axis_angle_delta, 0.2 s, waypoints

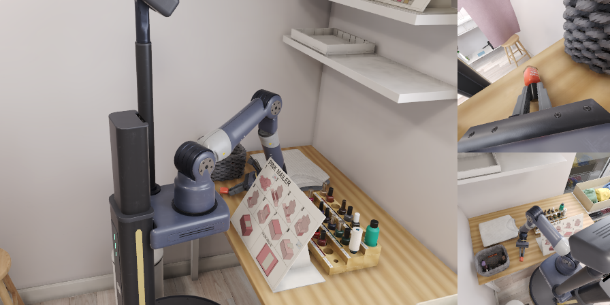R 337 233 18, -71 46 -54, 54 84 0, 17. Base. Camera -482 -1271 1034, 42 80 -44, 89 -45 4

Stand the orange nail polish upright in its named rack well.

position: -0.1 0.1 0.3; rotation: -0.76 0.28 -0.59 0.1; gripper: 1.2
base: 0.0 0.0 0.0
